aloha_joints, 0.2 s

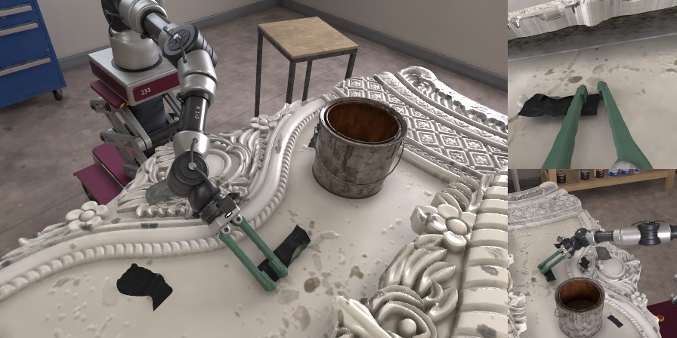R joints 3 84 -56 49 -47 -47 -94, 914 -227 738, 87 11 -48, 12 -99 1, 21. Torso joints 42. Camera 1153 -535 1370, -52 52 -67, 69 73 3
[0.048, 1.473, -0.983, 0.854, -0.821, -0.827, -1.636, 0.22, 0.042]

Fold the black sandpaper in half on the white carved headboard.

[0.050, 1.479, -0.982, 0.846, -0.824, -0.821, -1.634, 0.22, 0.042]
